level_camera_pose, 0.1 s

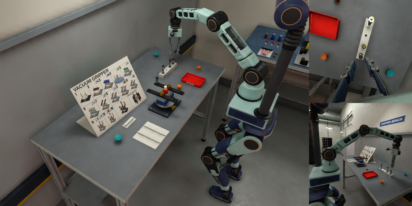R 143 873 1594, 1 100 -1, -100 1 5, 36. Base. Camera 1857, 0 65 76, 100 0 0
R536718649501600499400501505036 B500500500

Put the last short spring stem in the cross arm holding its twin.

R536721649500600500400500505036
